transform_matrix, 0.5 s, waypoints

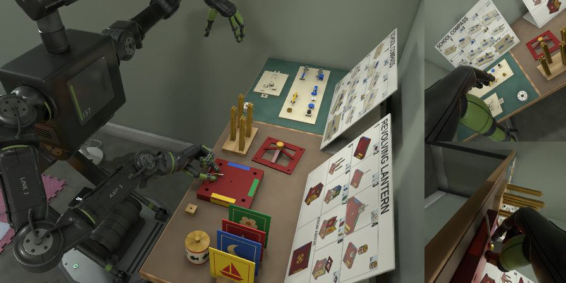R 469 2 817, 85 16 -50, -16 99 3, 8, tips 15 30 125, 15 63 125, 6 43 74, -10 40 66, -21 39 60. L 350 384 1057, 0 0 -100, -100 0 0, 96, tips 15 12 123, 21 -106 124, 4 -106 125, -13 -107 122, -28 -104 102. Base. Camera 747 -643 1540, -30 70 -65, 92 38 -2
right matrix: -0.498 -0.165 0.851 0.469 -0.054 0.986 0.159 0.002 -0.865 0.033 -0.500 0.817; gripper: 0.008; thumb: 0.015 0.030 0.125; index: 0.015 0.063 0.125; middle: 0.006 0.043 0.074; ring: -0.010 0.040 0.066; little: -0.021 0.039 0.060
left matrix: -0.001 -1.000 -0.001 0.350 -1.000 0.001 -0.002 0.384 0.002 0.001 -1.000 1.057; gripper: 0.096; thumb: 0.015 0.012 0.123; index: 0.021 -0.106 0.124; middle: 0.004 -0.106 0.125; ring: -0.013 -0.107 0.122; little: -0.028 -0.104 0.102
base: 0.000 0.000 0.000

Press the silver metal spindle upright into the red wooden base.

right matrix: -0.499 -0.165 0.851 0.469 -0.054 0.986 0.159 0.003 -0.865 0.033 -0.500 0.816; gripper: 0.000; thumb: 0.015 0.036 0.125; index: 0.015 0.059 0.125; middle: 0.006 0.043 0.075
